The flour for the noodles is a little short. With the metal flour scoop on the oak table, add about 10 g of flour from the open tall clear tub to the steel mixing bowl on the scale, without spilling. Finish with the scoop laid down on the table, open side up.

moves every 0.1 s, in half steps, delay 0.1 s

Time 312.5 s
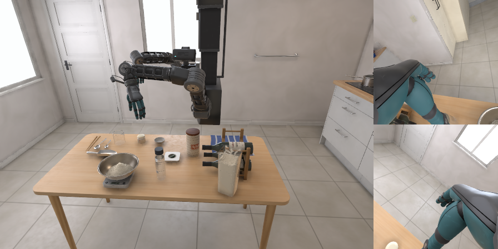C525 R408595640497600496491504600096t515488623i521606624m504606625r487607622e480564674 L426599514494600501449496586096t515512623i521394624m504394625r487393622e505561522

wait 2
Ri501500500r500489501
Ri502500500m501500500r500458494
Rm502500500r502436467
Rm502500500r503448447
Ri501500500r502476456
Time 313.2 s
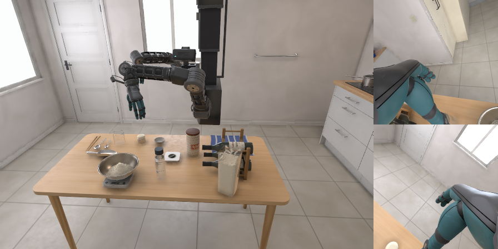C525 R408595640497600496491504600096t515488623i523606624m506606625r489544592e480564674 L426599514494600501449496586096t515512623i521394624m504394625r487393622e505561522

Rr501496478
Rr500499493
Rr500500495
R500496500 L500496500
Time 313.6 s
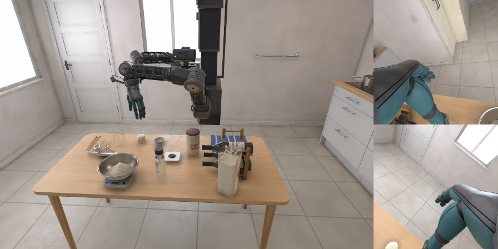C525 R408595640497600496491504600096t515488623i524605624m506606625r490539569e480564674 L426599514494600501449496586096t515512623i521394624m504394625r487393622e505561522

R500486500e500486500 L500486500e500486500
R500474500e500472500 L500474500e500472500
R500460500e500460500 L500460500e500460500
R500450500e500460497 L500450500e499456501
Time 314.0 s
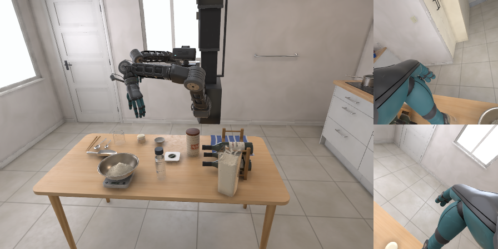C525 R408591640497600496491504600096t515488623i524605624m506606625r490540566e480559674 L426595514494600501449496586096t515512623i521394624m504394625r487393622e505556522

R500446500e498458496 L500446500e500454503
R499452499e500458497 L500452500e499454501
R500458500e500456500 L500458500e500456500
R500458500e500456500 L500458500e500456500
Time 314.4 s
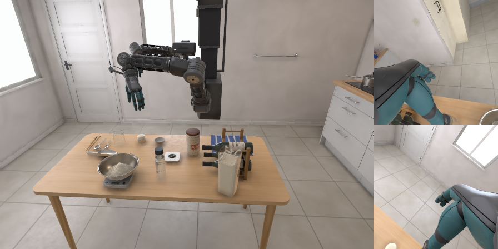C525 R408581640497600496491504600096t515488623i524605624m506606625r490540566e480551674 L426585514494600501449496586096t515512623i521394624m504394625r487393622e505547523

R500456500e500456500 L500456500e500456500
R500456500e500456500 L500456500e500456500
R500458500e500456500 L500458500e500458500
R500458500e500458500 L500458500e499458499
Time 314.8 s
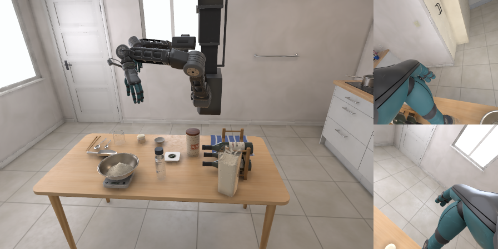C525 R408571640497600496491504600096t515488623i524605624m506606625r490540566e480542674 L426575514494600501449496586096t515512623i521394624m504394625r487393622e505538523

R500458500e500458500 L500458500e500458500
R500458500e500458500 L500458500e500458500
R500458500e500458500 L500458500e500458500
R500460500e500458500 L500460500e500458500
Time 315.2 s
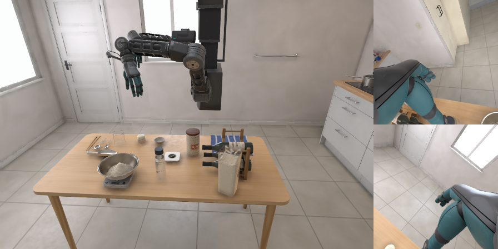C525 R408563640497600496491504600096t515488623i524605624m506606625r490540566e480533674 L426567514494600501449496586096t515512623i521394624m504394625r487393622e505529523

R500466500e500456503 L500466500e500460497
R500476500e500462506 L500476500e501466496
hold
hold
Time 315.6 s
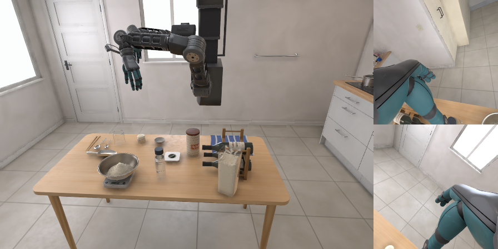C525 R408557640497600496491504600096t515488623i524605624m506606625r490540566e480526674 L426561514494600501449496586096t515512623i521394624m504394625r487393622e505523522

hold
hold
hold
hold
B500502505
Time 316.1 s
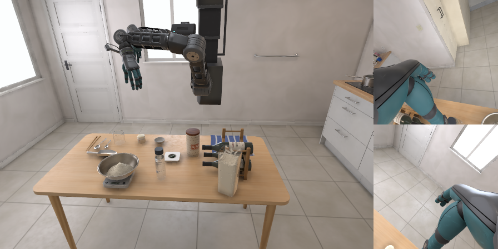C525 R408557640497600496491504600096t515488623i524605624m506606625r490540566e480526674 L426561514494600501449496586096t515512623i521394624m504394625r487393622e505523522

B500504513
B500507523
B500510532
B500514540
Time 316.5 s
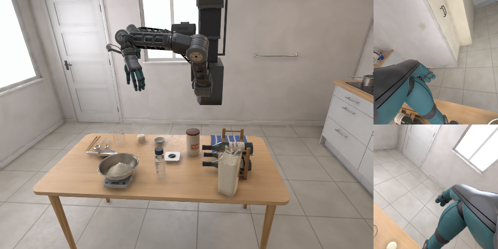C525 R408557631497600496485504599096t515488623i524605624m506606625r490540566e478526669 L432561505494600501444496583096t515512623i521394624m504394625r487393622e511523518

B500517548
B501519556
B502521564
B504524570
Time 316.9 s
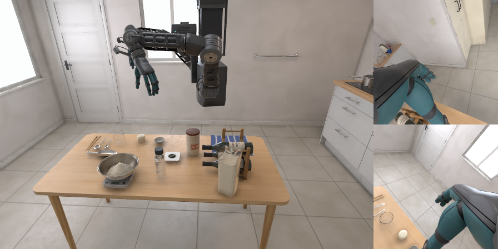C525 R409557604498600495470504595096t515488623i524605624m506606625r490540566e472526652 L452561484494600500432496573096t515512623i521394624m504394625r487393622e528523508

B505526575
B507528579
B509529582
B511530585
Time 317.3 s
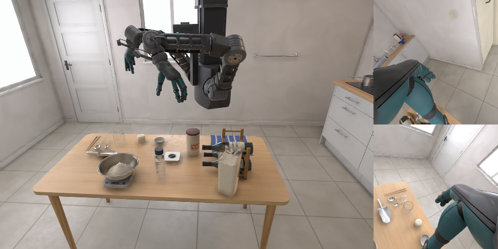C525 R415557565499600495450504587096t515488623i524605624m506606625r490540566e466526626 L484561458494600498417496556096t515512623i521394624m504394625r487393622e552523498

B512530587
B515530588
B517528587
B518526585
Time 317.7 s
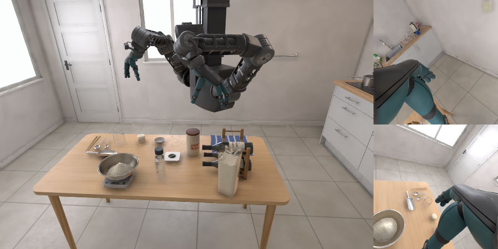C525 R429557524500600495430504572096t515488623i524605624m506606625r490540566e463526596 L522561437494600497406496534096t515512623i521394624m504394625r487393622e579523493

B518524583
B519522580
B519519575
B519517570
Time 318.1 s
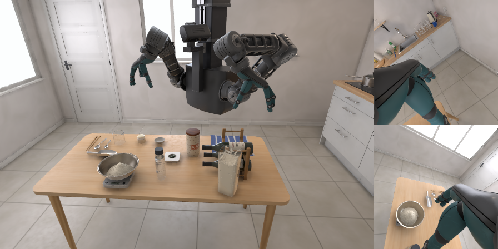C525 R448557491502600495416504554096t515488623i524605624m506606625r490540566e465526568 L558561427495600495401496512096t515512623i521394624m504394625r487393622e600523495

B517514564
B516512557
B514509550
B512507542
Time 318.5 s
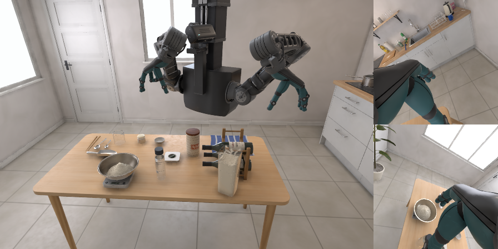C525 R464557470502600496408504539096t515488623i524605624m506606625r490540566e468526549 L584561426496600495400496495096t515512623i521394624m504394625r487393622e614523500

B509505533
B506504524
B504502515
hold
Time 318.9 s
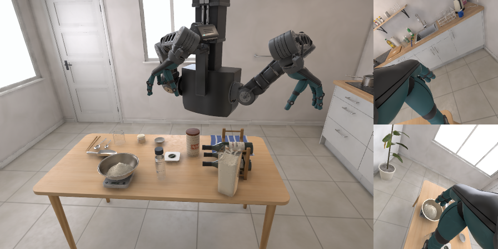C525 R472557462503600496405504532096t515488623i524605624m506606625r490540566e470526542 L595561427497600495401496488096t515512623i521394624m504394625r487393622e619523503

hold
hold
hold
hold
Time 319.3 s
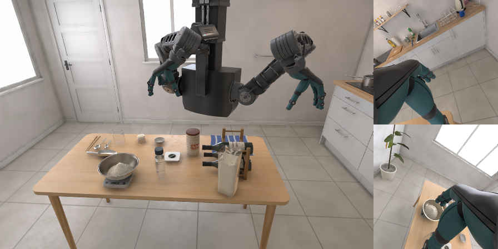C525 R472557462503600496405504532096t515488623i524605624m506606625r490540566e470526541 L595561427497600495401496487096t515512623i521394624m504394625r487393622e619523503

hold
R500502500
R497506497498500496500
R494512495498502490500
R491518495497504483500
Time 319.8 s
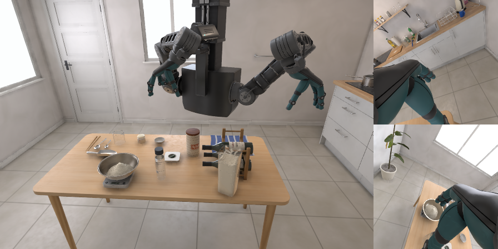C525 R472558462505600495405506532096t515488623i524605624m506606625r490540566e468526541 L595561427497600495401496487096t515512623i521394624m504394625r487393622e619523503

R490524493495504479500e472498504
R488528492495506473500e466498507
R490534490495510468500e458500504
R488536489491512462500e448502506
